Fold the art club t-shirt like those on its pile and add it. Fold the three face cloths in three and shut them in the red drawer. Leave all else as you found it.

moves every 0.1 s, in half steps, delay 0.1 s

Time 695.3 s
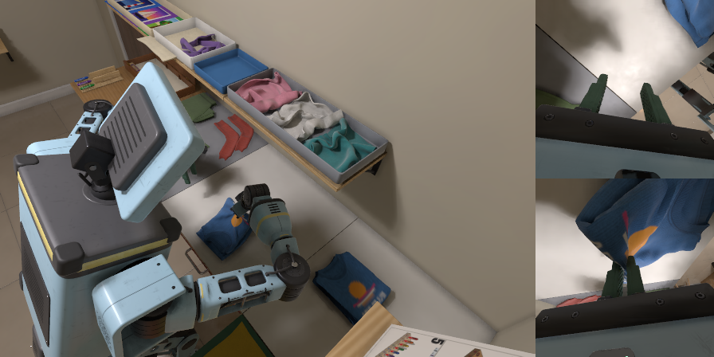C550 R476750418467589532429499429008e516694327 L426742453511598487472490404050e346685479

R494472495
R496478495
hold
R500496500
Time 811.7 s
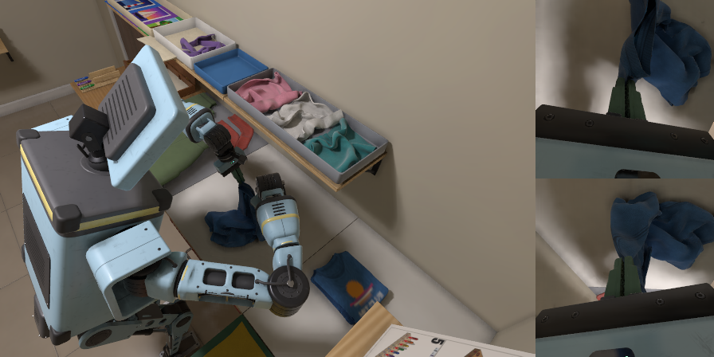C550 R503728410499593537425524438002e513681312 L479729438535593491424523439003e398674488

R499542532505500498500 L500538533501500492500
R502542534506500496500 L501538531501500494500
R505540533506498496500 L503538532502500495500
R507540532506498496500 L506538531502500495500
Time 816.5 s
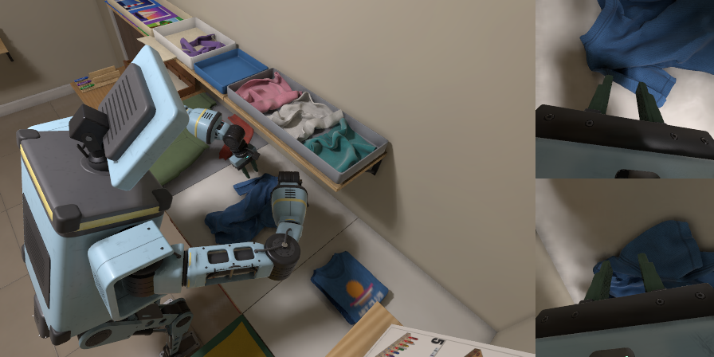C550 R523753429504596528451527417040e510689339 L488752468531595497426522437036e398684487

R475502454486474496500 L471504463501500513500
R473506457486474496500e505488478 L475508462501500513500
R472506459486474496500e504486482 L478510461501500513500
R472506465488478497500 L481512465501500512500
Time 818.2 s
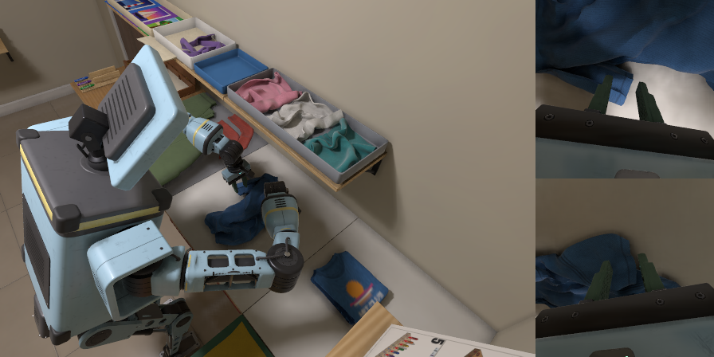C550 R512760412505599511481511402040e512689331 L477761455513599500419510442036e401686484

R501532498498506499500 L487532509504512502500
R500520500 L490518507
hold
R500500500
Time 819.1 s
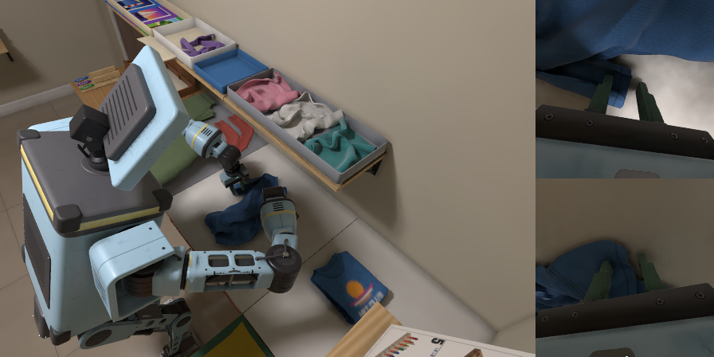C550 R512767412506599510477511403040e511693332 L474768456512599501415511448036e400688484

R502506501 L503506499
R500506500 L500506500
R500506500 L500506500
R499508502 L500506500
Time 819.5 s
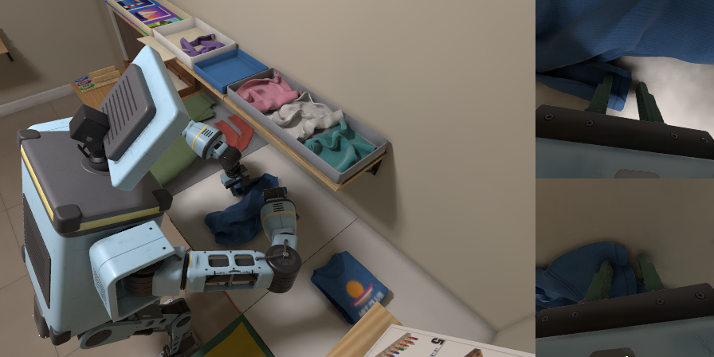C550 R512768412506599510478511403040e511693332 L474769456512599501415511448036e401689484

R499508502 L500508500
hold
hold
R499506502500500500495 L500508500500500500495
R501506503 L501506503
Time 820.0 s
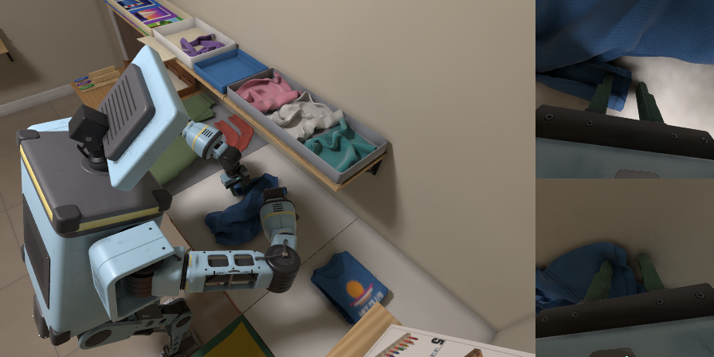C550 R512769412506599509477510403040e510693333 L474769456512599501415510448036e401689484

R502506505503500499491 L503506503501500498490
R503504508
R501504507502500501493 L505504504501500498494
L506506505
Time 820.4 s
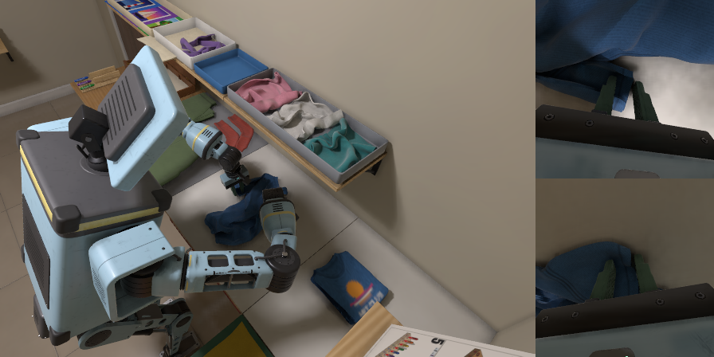C550 R512769412506599509478510403029e510694333 L474769456511599501415510448026e401689484

R502504505500500500494 L506504505500500500494
R501506507
R502504505501500498494 L505504502501500498495
R502504505 L505504502
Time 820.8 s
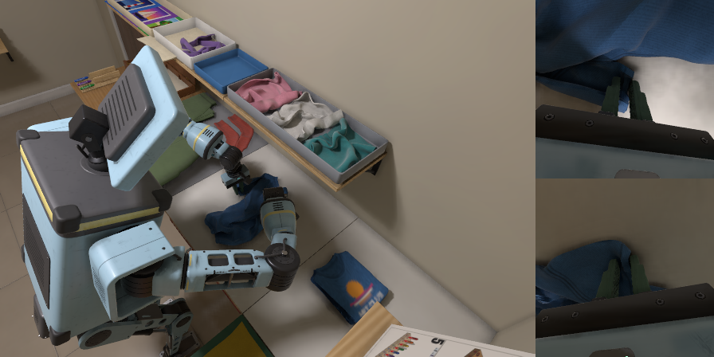C550 R512769413505599509478510403018e510694334 L475769457511599501415510448015e401689483

R503504503502502501496 L505504502500500500497
R502506505 L505506502
R501506503500500500500 L504506502500500500495
R501506503
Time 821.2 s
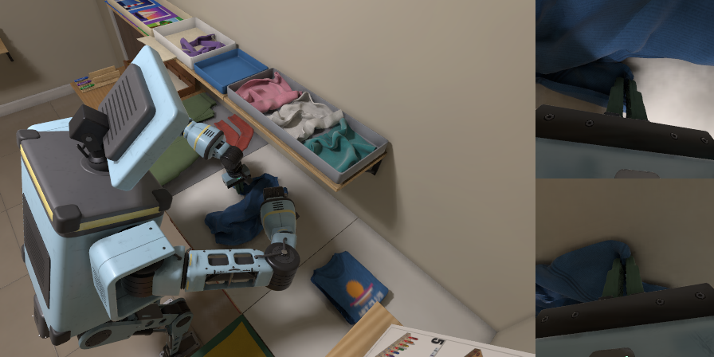C550 R513769414506599510477511403006e510694334 L476769457511599501415511448006e402689483

R501506503 L502506501
L502506501
L502506501
hold
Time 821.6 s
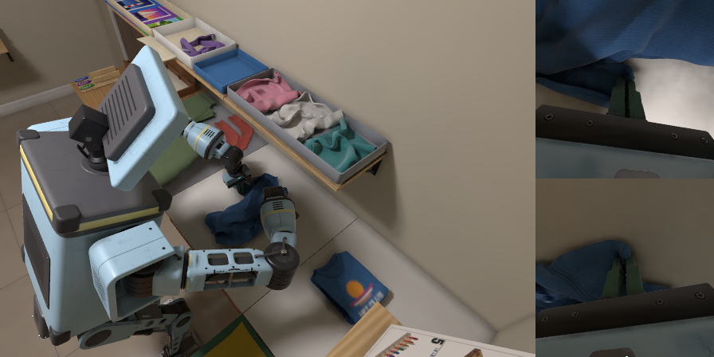C550 R513769414506599510477511403006e510694335 L476769458512599502415511448003e402689483

hold
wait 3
R502498501 L497500503501502498500
R502490501501498498500 L496492505501504498500
R503480499502498496500 L494482508503506497500
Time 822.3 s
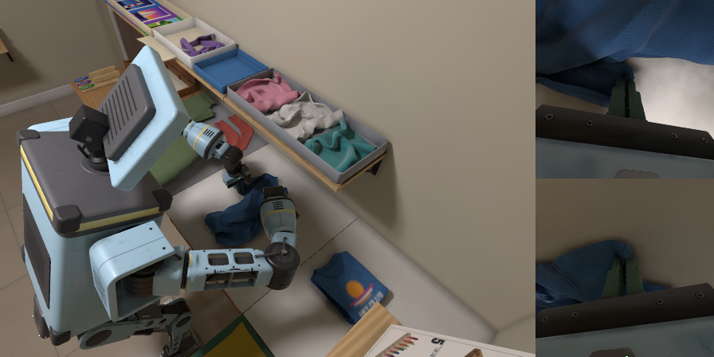C550 R513769415506599510478511403006e510694335 L476769458513599502415512450003e401689484

R504474495502498496495 L492474512504510495500
R508474493502496495500 L491476516504512495500
R510478492503496493500 L490480517506512496500
R511482490503494493500 L486482522508516497500
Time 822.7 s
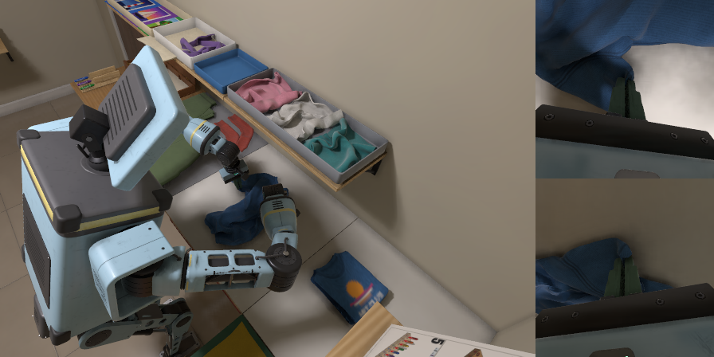C550 R514764414510599512481514403003e511692332 L474764461516599504412516456003e398686486

R514484489502494495500 L484486526510522498500
R518486489503492493500 L483488532510524498500
R525488487503492493500 L484488535511524496500
R525492487501492492500 L486490535511522496500
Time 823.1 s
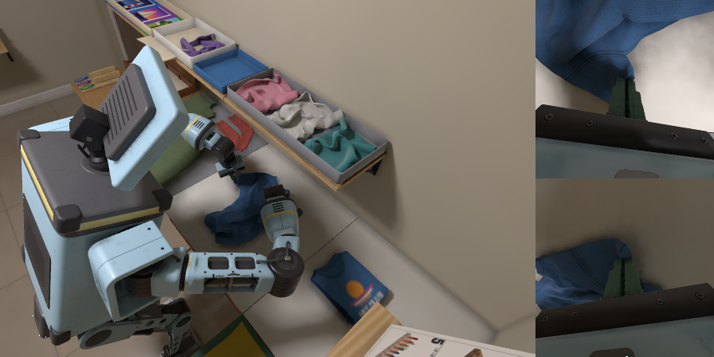C550 R518760411514598515486517402003e512689328 L471761467519598509406521472003e394683490

R525494487501492492500 L485496537510522498500e478484514
R525496489503492493500 L487498534509524500500
R525498489502494495500 L490498531511524500500
R525500489501494494500 L493500530513522501500
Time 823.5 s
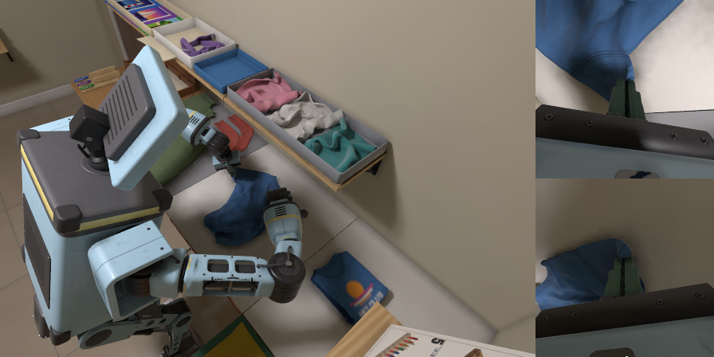C550 R523759409519597518493519402003e512688324 L468760474523597512403524490003e388680493

R525502489499492493500 L493500530512522503500
R526502492500490496500 L496500529510522502500
R525502494500492496500 L498502528510522502500
R523504493500494496500 L499504526510520502500
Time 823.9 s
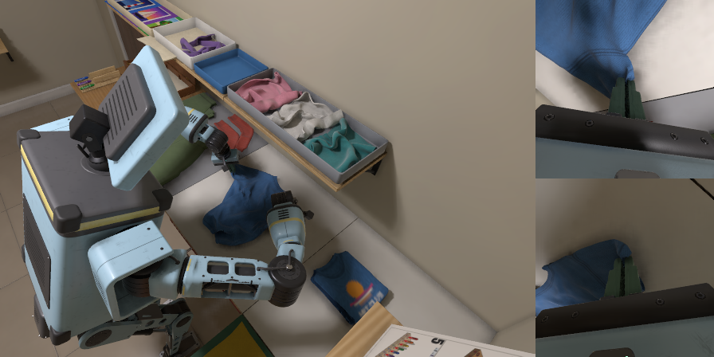C550 R529759406521596519499519402003e512688322 L467760481523596516403522509003e386679495

R522504495500494496500 L501504522510520502500
R517504497500494496500 L503504519507516503500
R512504499 L502504514505510502500
L501504507504506502500
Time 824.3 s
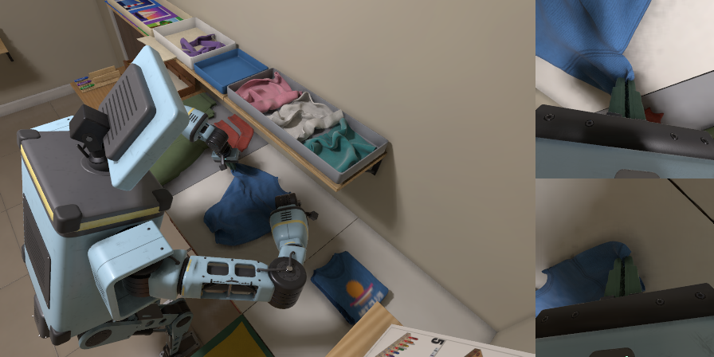C550 R533760406524595519504519402003e512688321 L467760485524595519404519522003e386679495

R502502501500498500500
hold
hold
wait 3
R494494495e502488496 L494492495
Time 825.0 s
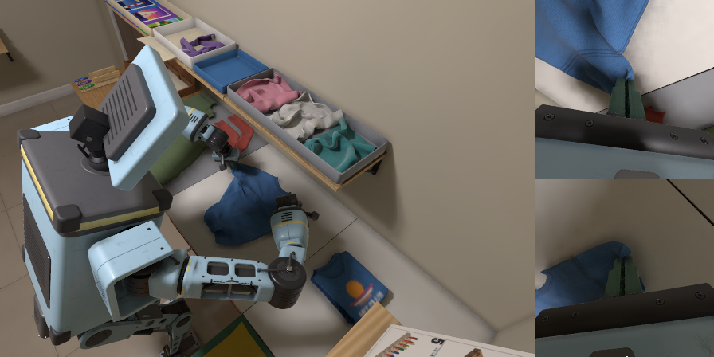C550 R533760406524595519505519402003e512688321 L467761486524595520405518524003e386679495

R485486489 L484486491
R479478484499500502500 L478478486497500501500
R473474481 L474476480
R468468479497500501500 L471468476
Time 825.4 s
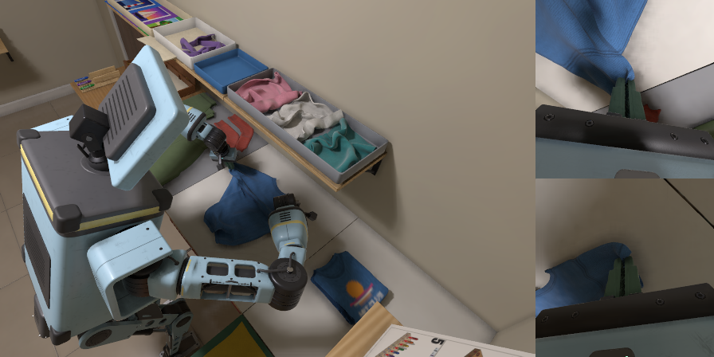C550 R530758404523595519505519402003e513686318 L464758484523595519405518524003e384677496

R465464475497500503500 L466462474499500502500e478472510
R463460475 L464456473498500504500e479466508
R463456475497500503500 L464454473496500505500
R464456477496500505500 L467452476496500505500
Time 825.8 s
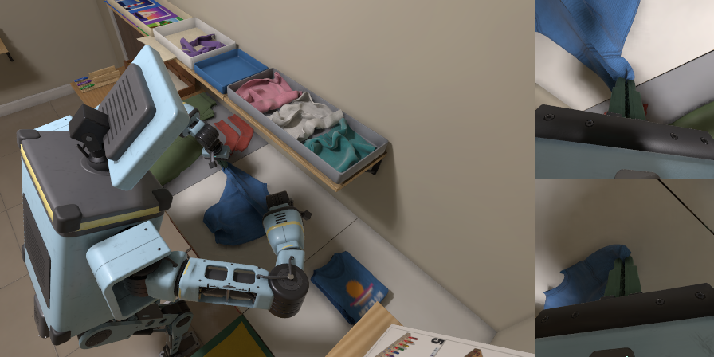C550 R523750399522596518504518402003e513682313 L457750478522596518405518524003e379671498

R466454478495500506500 L466452478496500505500
R467450481495498506500 L468448479495500506500
R467448481496500505500 L468448479495500506500
R468448479496500505500 L469446481495500506500
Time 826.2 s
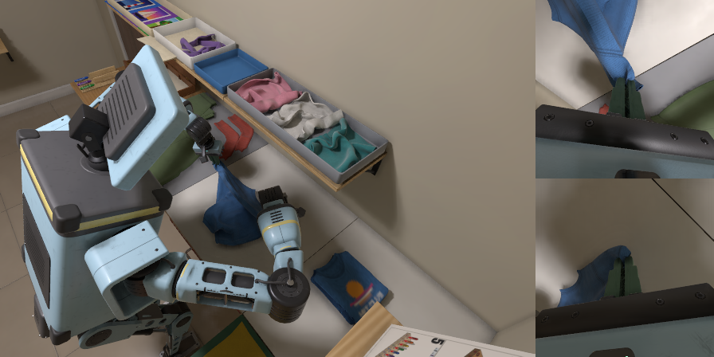C550 R516740394519597515504515401003e512678309 L450739473519597515404515523003e373666499

R470446480495500506500 L471446482495500506500e482468501
R472446480495500506500 L471444482495500506500e483464499
R473444483495500506500 L471444482497500507500
R472442485495500506500 L473444483497500507500
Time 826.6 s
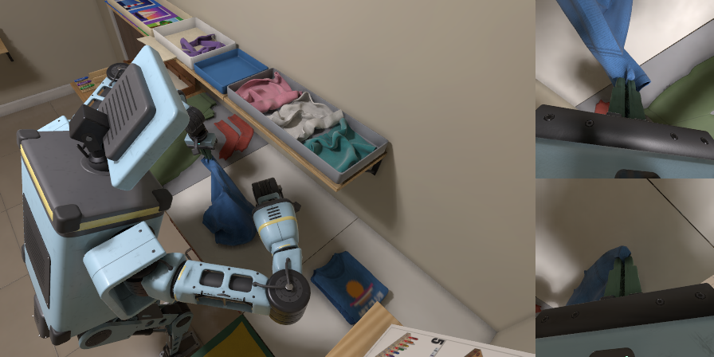C550 R509728389515598512503512401003e512673306 L444727469515598511403512523003e369659500

R472444485495500506500e499470497 L474444484495500506500
R476446485495500506500 L476444485495500506500
R477444483492498507500 L474444484494500508500
R476446485492498507500 L475446482494500508500
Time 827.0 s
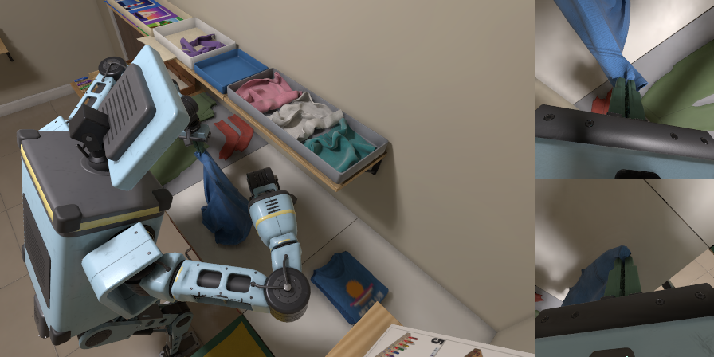C550 R503716386510599509503509400003e512667306 L438715466511599508403509522003e365653499

R476446485495500506500 L475444482495500506500
R474444484495500506500 L474444484495500506500e488470492
R477442483495500506500 L475444482494500508500e488468492
R478442486492500507500 L477442483494500508500
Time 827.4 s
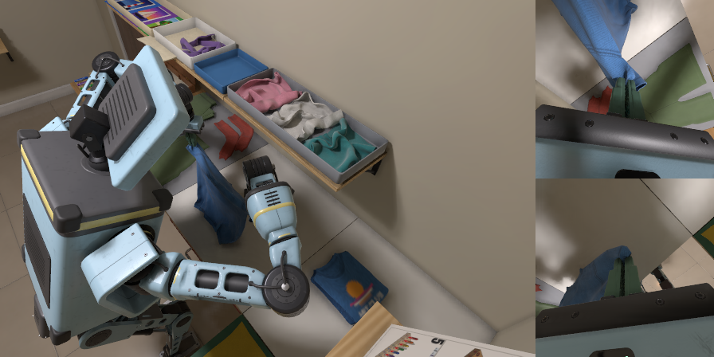C550 R498703382505600505503504400003e512662306 L432703462506600504403505522003e362648498

R478440486492500507500 L477440483494502508500
R480442486495500506500e494468504 L480442486495500506500
R482446487495500506500 L483446490495500506500
R483454488495500506500 L484452491495500506500
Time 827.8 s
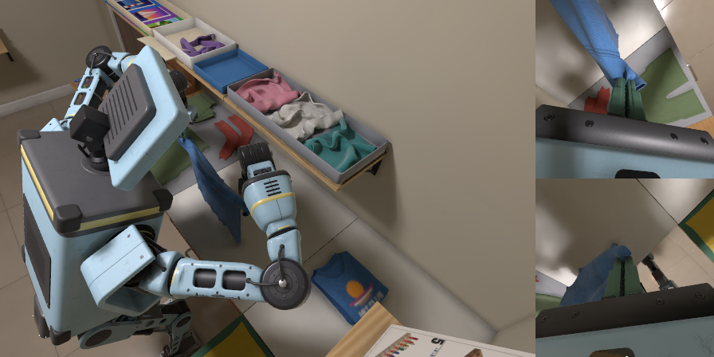C550 R493690379500600500503500400003e511656307 L427690458501600500402501522003e360643497

R487460490496500505500e495474502 L487460490496500505500e497478492
R491470491497500503500e493472497 L491470491497500503500
R493478492497500503500e493476497 L492478494498500504500
R495488496 L495488498
